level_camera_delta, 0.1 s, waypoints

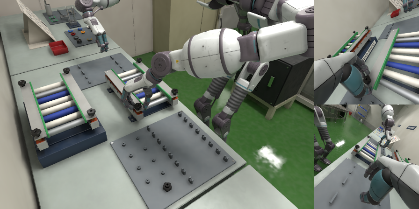R -330 597 1213, 0 100 0, 53 0 -85, 52, tips 21 22 153, 34 94 155, 9 94 154. L -79 614 706, 1 100 0, 100 -1 -10, 36, tips 21 -30 153, 33 -86 155, 9 -86 155. Base. Camera 723, 0 66 76, 100 0 0

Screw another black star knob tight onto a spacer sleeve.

R500501500500500500501t500500500i500499500m500499500 L499499501500474501501t500500500i500499500 B500500500
